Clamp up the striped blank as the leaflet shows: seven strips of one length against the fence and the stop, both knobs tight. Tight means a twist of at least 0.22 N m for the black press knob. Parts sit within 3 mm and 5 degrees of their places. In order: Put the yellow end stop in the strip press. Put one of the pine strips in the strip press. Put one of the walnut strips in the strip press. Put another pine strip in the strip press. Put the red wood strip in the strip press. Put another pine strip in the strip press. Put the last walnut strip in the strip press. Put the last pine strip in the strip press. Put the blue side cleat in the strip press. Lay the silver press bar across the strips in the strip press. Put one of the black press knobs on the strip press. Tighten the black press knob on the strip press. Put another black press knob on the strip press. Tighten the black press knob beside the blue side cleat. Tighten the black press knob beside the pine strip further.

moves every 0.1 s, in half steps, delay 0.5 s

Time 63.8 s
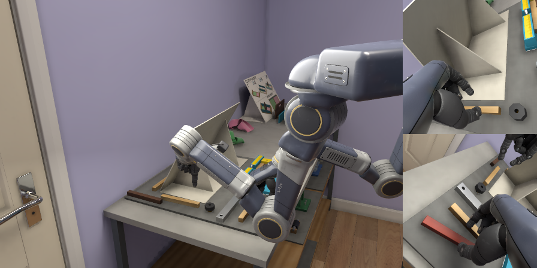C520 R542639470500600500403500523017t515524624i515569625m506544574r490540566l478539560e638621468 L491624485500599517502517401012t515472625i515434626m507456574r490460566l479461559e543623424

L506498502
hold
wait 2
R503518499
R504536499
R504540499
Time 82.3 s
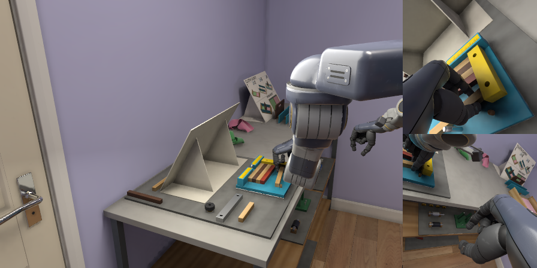C520 R640619521491598515451482585011t515529624i515566626m506544574r490540566l479540559e656626437 L575643538493600494590503456004t517466625i515440626m507455563r490457556l478458551e569607458

Lm499501506r500501503l500501503
Lt499503500m499501505r500502504l501502503
Li500501500
Lt499501500i500501500m500500502l501501503
Lm500500502r500500502
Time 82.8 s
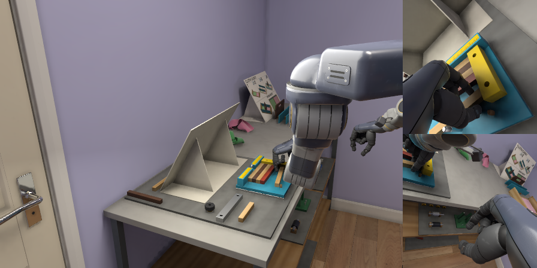C520 R640619521491598515451482585011t515529624i515566626m506544574r490540566l479540559e656626437 L575643538494600494590503456011t516471624i515435626m507455566r490458558l478460552e569607458

L501496496t499500501
L503482491t499499501r500499501l500499501
L506468483501502498500t500498500r500499501
L516476463499504497500t501498500l500499501
L525494443497506497500
L521514450499506497500
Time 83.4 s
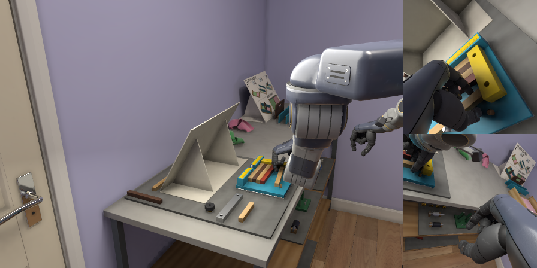C520 R640619521491598515451482585011t515529624i515566626m506544574r490540566l479540559e656626437 L575644538494600493590503456014t515474624i515434625m506457573r490461565l479462558e569607458

L512528470
L496522492
L480508510498500499500
L473502518
L475500519
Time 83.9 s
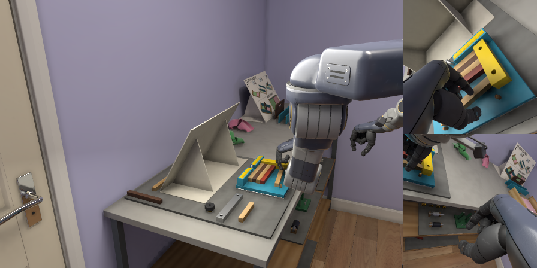C520 R640619521491598515451482585011t515529624i515566626m506544574r490540566l479540559e656626437 L579639530495600493588501453012t515472625i515434625m506457574r490460566l479461560e569611454

L482500511t501496499
Lt501497499
L498500499t501497499
Lt500499500
Lt500505500i500494500
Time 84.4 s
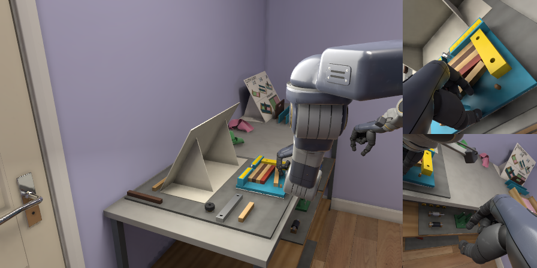C520 R640619521491598515451482585011t515529624i515566626m506544574r490540566l479540559e656626437 L577643529496600492588500452014t514475625i515435625m506457574r490460566l479461560e568612452

L504498495i500493500
L509490492
L508460494i499494501
L506430494500502500500i499499500
L493438477501510498500i500501500
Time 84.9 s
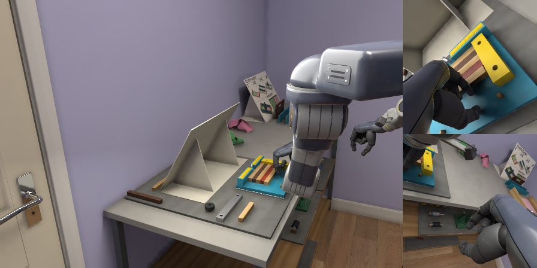C520 R640619521491598515451482585011t515529624i515566626m506544574r490540566l479540559e656626437 L575644531496600492588500452010t515471624i515436625m506457574r490460566l479461560e567612453

L476464452499522497500i500502500
L454482424499536497500
L435490403499546497500
L422494398499550497500i500501500
L412494402499552497500
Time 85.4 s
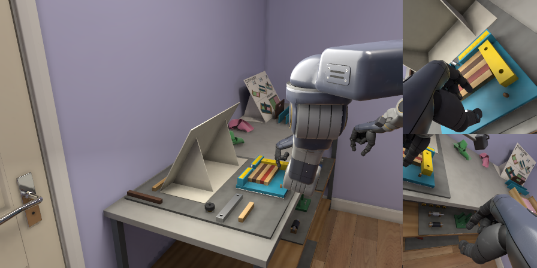C520 R640619521491598515451482585011t515529624i515566626m506544574r490540566l479540559e656626437 L577633529496600493587500451018t515476624i515429625m506457574r490460566l479461560e568611455

L406498408500552500500
L402502413501552503500
L395504421501550503500
L390504430503546503500
L385508441504542506500
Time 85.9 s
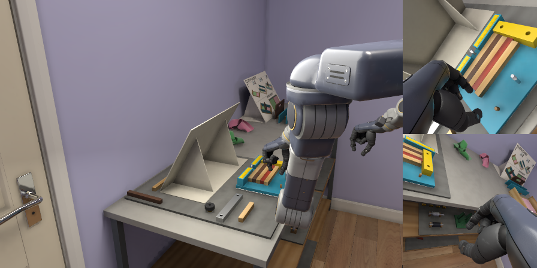C520 R640619521491598515451482585011t515529624i515566626m506544574r490540566l479540559e656626437 L560630506496600493561497421018t515476624i515430625m506457574r490460566l479461560e558623433

L381512452504540506500
L377514466504536506500
L371514476506534508500
L370514487508532509500
L373514496508528509500
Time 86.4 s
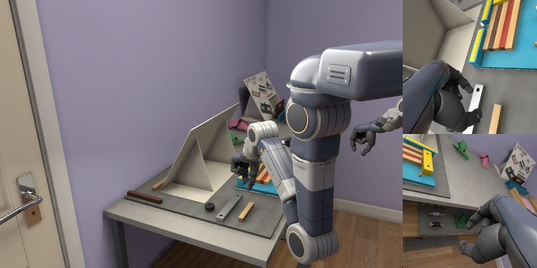C520 R640619521491598515451482585011t515529624i515566626m506544574r490540566l479540559e656626437 L531630485492600498519500402017t515476624i515430625m506457574r490460566l479461560e561626405

L372514504508526509500
L370512510506526508500
L374510519503524509500
L381508535501524509500
L399504551498522508500
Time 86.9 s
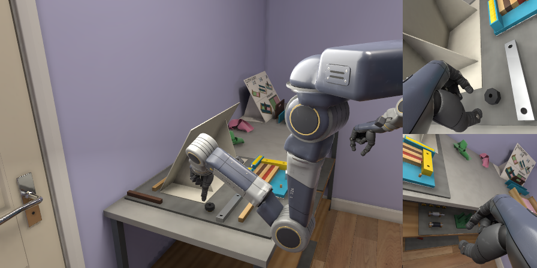C520 R640619521491598515451482585011t515529624i515566626m506544574r490540566l479540559e656626437 L495635479487599508487506401017t515476624i515430625m506457574r490460566l479461560e553626417

L420498564493520508500
L442500567491518508500
L470506560490514505500
L490510543492508504500
hold
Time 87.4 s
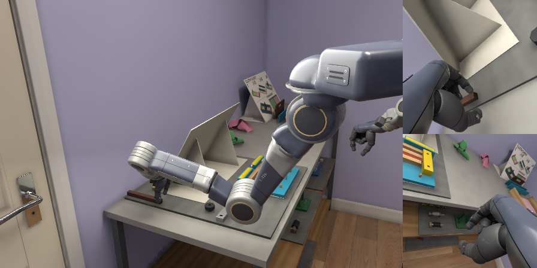C520 R640619521491598515451482585011t515529624i515566626m506544574r490540566l479540559e656626437 L460638486484598515463509407017t515476624i515430625m506457574r490460566l479461560e526615432

L503500503
L504498499499500502500
hold
L504508501
L507526504497500501500
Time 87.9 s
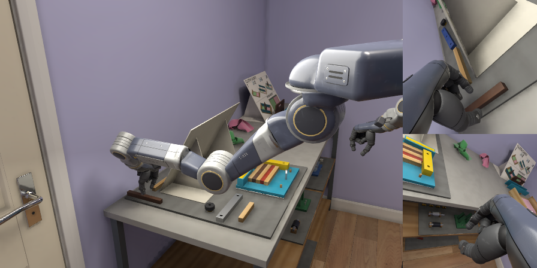C520 R640619521491598515451482585011t515529624i515566626m506544574r490540566l479540559e656626437 L449640500483598510451501413017t515476624i515430625m506457574r490460566l479461560e509598441

L507536504
L506538502
L504528499
L503512499
hold
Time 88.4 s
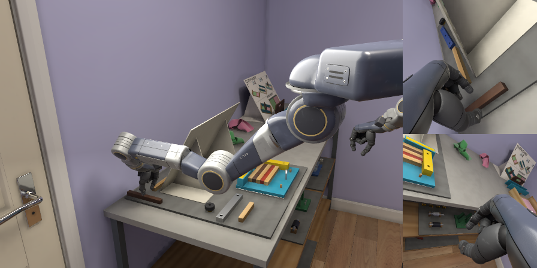C520 R640619521491598515451482585011t515529624i515566626m506544574r490540566l479540559e656626437 L449641501482598510452500413017t515476624i515430625m506457574r490460566l479461560e509598441

hold
hold
Lt500496500i500505500
hold
Li500505500
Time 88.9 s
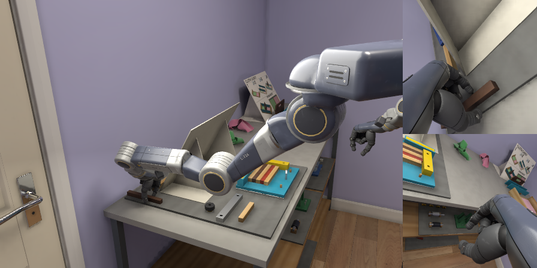C520 R640618521491598515451482585011t515529624i515566626m506544574r490540566l479540559e656626437 L450649501482598509451499413017t515476624i515430625m506457574r490460566l479461560e510599441

Lt500497501i500506500
Lt500497501i500506500
Lt500496500i501507499
Lt500494500i501508500
Lt500494500
Lt500497499i500504499
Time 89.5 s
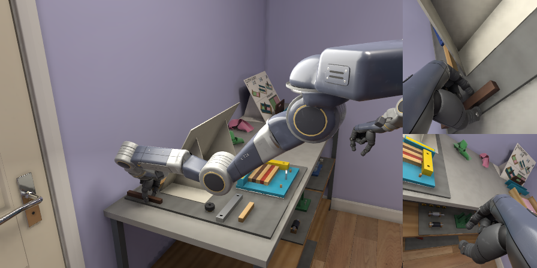C520 R640619521491598515451482585011t515529624i515566626m506544574r490540566l479540559e656626437 L450648501482598509451499413012t515472624i515434626m506457574r490460566l479461560e510599441

Lt501487495i502513494m500500498r500500498l500500498
Lt502478491i504522490m500500497r500500497
Lt503474489i505525488l501500497
Lm500500497r500500497
Lt503475490i505525488m500500497r500500497l501499497
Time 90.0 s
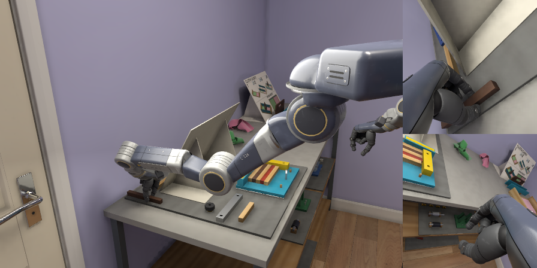C520 R640619521491598515451482585011t515529624i515566626m506544574r490540566l479540559e656626437 L450648501482598509451499413005t515468625i515440627m506457574r490460566l479461560e510599441

Lm500500497
Lm500500497r500500497l500500498
Lm500500497l500500498
Lm500500497r500500497l500500498
hold
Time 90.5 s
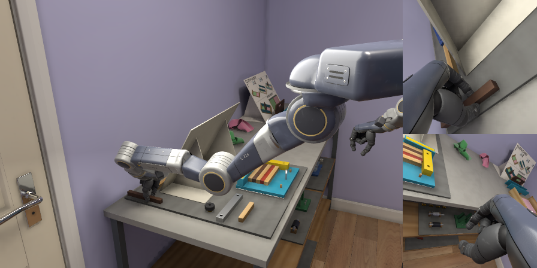C520 R640619521491598515451482585011t515529624i515566626m506544574r490540566l479540559e656626437 L450649501482598509451499413002t515466624i516441625m506456571r490460562l479461557e510599441

L504490493501498498500m500500497r499499498l500499498
L509468484505498491500
L518454470510494482500t502481493i504519492m500499498
L538460447517488468500t501485495i503516494m500499498r500499499l500499499
L561468436523480457500t501482494i502518493
L584472437526470452500t502480493i501521491r500499499
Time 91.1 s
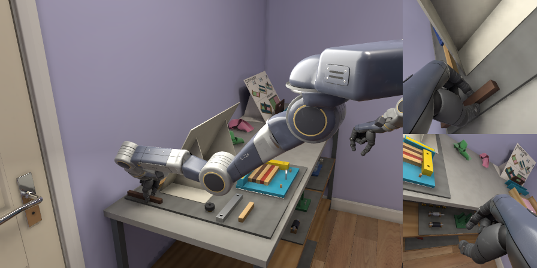C520 R640619521491598515451482585011t515529624i515566626m506544574r490540566l479540559e656626437 L450649501482598509451499413002t515466624i516441625m506456566r491460558l479460553e510599441

L601474449526464458500t504477491i504523490r500498499
L608472472519462473500t504474489i505525488
L609470496511460485500
L612466518504458495500
L613460533497456503500t504475490
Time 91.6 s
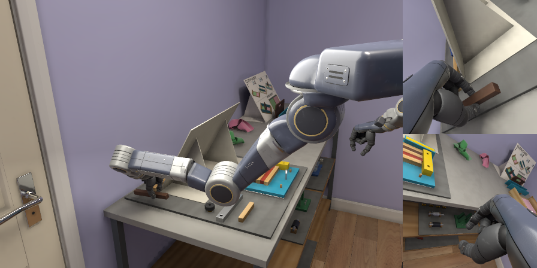C520 R640618521491598515451482585011t515529624i515566626m506544574r490540566l479540559e656626437 L459640491503598521463520409003t514466624i517441625m506455563r490458556l478458551e515606436

L614460544493458508500
L612464550492458512500
L603466553492462512500
L592470553492466512500
L584476553490468511500
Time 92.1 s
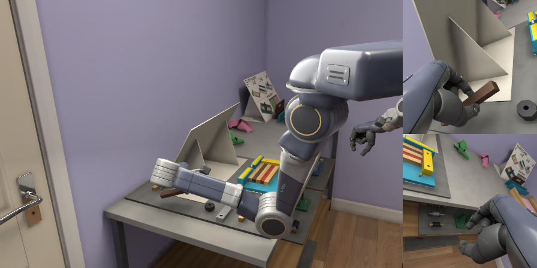C520 R640619521491598515451482585011t515529624i515566626m506544574r490540566l479540559e656626437 L487632487511591539504539408003t515466624i516442625m506455562r490457556l478458551e547624425

L584478553488466511500
L588482552484462510500
L595488557483460507500
L604496562482458504500
L612510564480458502500
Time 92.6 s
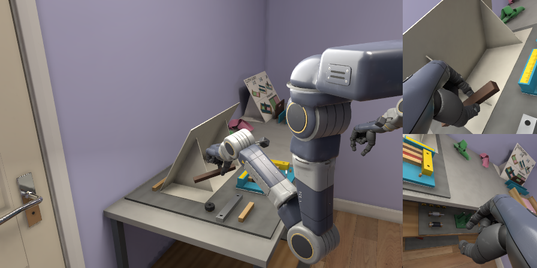C520 R640619521491598515451482585011t515529624i515566626m506544574r490540566l479540559e656626437 L516623500488594531534533412003t515466624i516442625m506455562r490457556l478458551e561626406

L612522562480458498500
L608536556482460490500
L604552549484464484500
L586558534486472485500
L555552518490482486500
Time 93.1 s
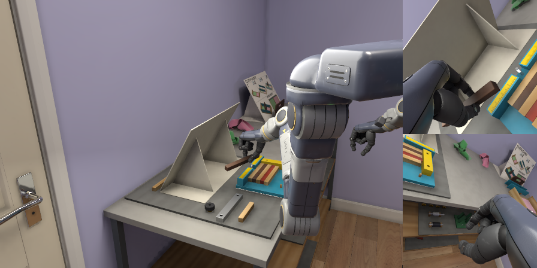C520 R640619521491598515451482585011t515529624i515566626m506544574r490540566l479540559e656626437 L541619516473596509561524425003t515466624i516442625m506455562r490457556l478458551e560624430

L527538507495490490500
R497498497 L508518501
Lt504478492i504522491
L499500497t503486496i502514495
Lt503489497i502511496
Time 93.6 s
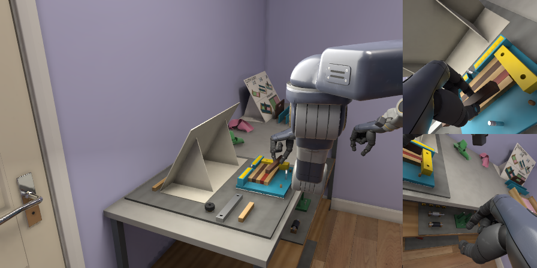C520 R641619521491598515451482585011t515529624i515566626m506544574r490540566l479540559e656626437 L571631530482597484585507448003t515466624i516442625m506455562r490457556l478458551e575609455

L499508497500500500500
L497522497499496504500
L497530495497494503500t501488496
L501528498
L500522500
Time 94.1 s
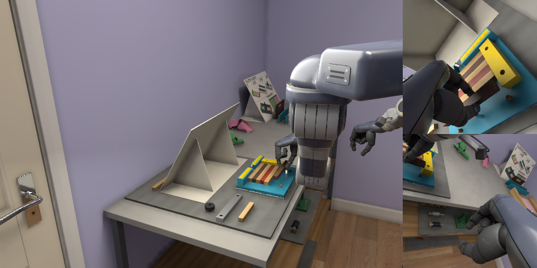C520 R640619521491598515451482585011t515529624i515566626m506544574r490540566l479540559e656626437 L575636531487597481588502452003t516466624i516441625m506455562r490457556l478458551e577607457

L500512500
L500504500
L500500500
hold
Lt501486496i502515495
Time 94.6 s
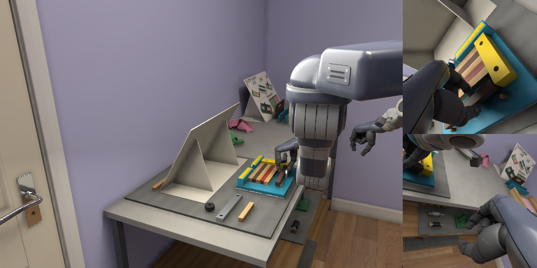C520 R640619521491598515451482585011t515529624i515566626m506544574r490540566l479540559e656626437 L575642530486597479589503455004t517467624i516441625m506455562r490457556l478458551e577607457

Lt502483494i503517493
Lt501491497i501509497
Lt501500500i500499500
L501502498t500502500i499498500
Lt500503500i500497500
Lt501504500i500497500
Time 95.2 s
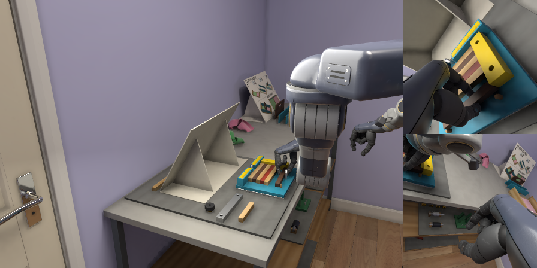C520 R640619521491598515451482585011t515529624i515566626m506544574r490540566l479540559e656626437 L575643531486597479589503455004t516467624i516441625m506455562r490457556l478458551e577607457

Lt501504500
L499500497
Lt501504501
Lt501504501
hold
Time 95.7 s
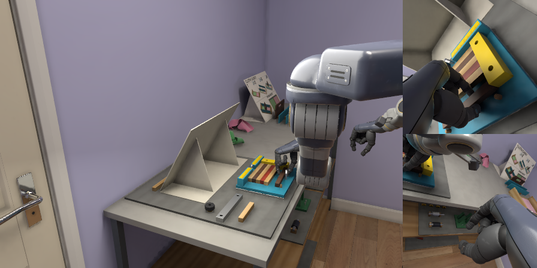C520 R640619521491598515451482585011t515529624i515566626m506544574r490540566l479540559e656626437 L575644531486597480589503455007t515468624i516438625m506455562r490457556l478458551e577607457

Lt501504501
hold
L501492496i500499500
L507478492
L520472483503502499500t500499500i500499500m500501503r500502502l500501502
L538484468504504495500t499498500i499499500m500501505r500502504l500502504
L538506466502504492500m500501506l500501503
L522524478502502494500l501502503
L502532492r500500502l501501503
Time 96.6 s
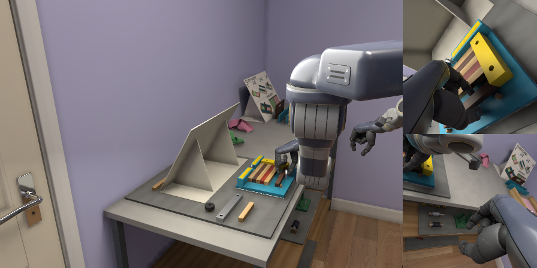C520 R640619521491598515451482585011t515529624i515566626m506544574r490540566l479540559e656626437 L575642531486597479589503455013t517474625i516436625m506455562r490457556l478458551e577607457

L489534503m500500502
L480534510i501505500m500500502r500500502
L476534515i501503500m500500502r500500502l500500501
L480532515496502494500i500498501m500500502
Li499492503r500501502
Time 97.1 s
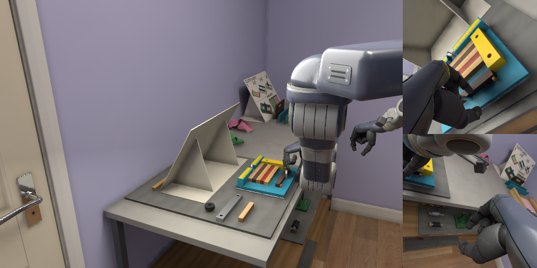C520 R640618521491598516451482585011t515529624i515566626m506544574r490540566l479540559e656626437 L583640526489598484588502453014t516472625i514431626m506457568r490459560l479461555e579609453

Li498487505
L497528501i498484506
Li498481506
L500526500i498479506
L503520497i497477506
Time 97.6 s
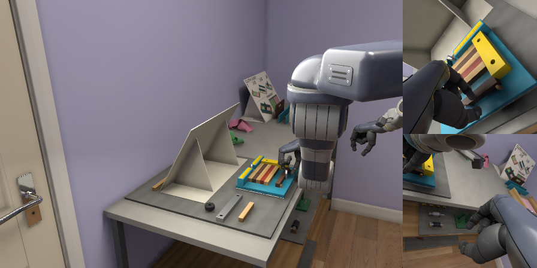C520 R640618520491598516451482585011t515529624i515566626m506544574r490540566l479540559e656626437 L578641529489598484588502453005t516472625i517447621m507457571r490459563l479461557e578609454

L506512494i498476505
L507500492i498476504
L508494490i498478502
L513492485498500499500
L518492483i500506499m500500501l500500501
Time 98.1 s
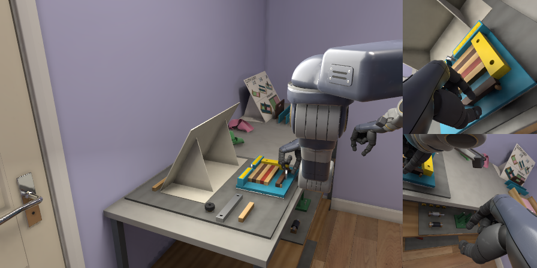C520 R641618520491598516451482585011t515529624i515566626m506544574r490540566l479540559e656626437 L579640529490598484588501452007t516472625i516444623m507457571r490460564l479461557e578609454

L518498483i501514498m500500502r500500501
L513502487t499500500i501515498r500500502l500500502
hold
L499500497
Lm500500501
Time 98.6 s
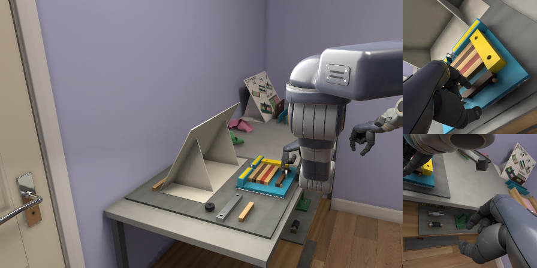C520 R640619521491598515451482585011t515529624i515566626m506544574r490540566l479540559e656626438 L583639526490598482588500452020t516472625i514418627m507457572r490460564l479461557e579609454

hold
L499506497
L498516499
L496522499500498500500
L496520501
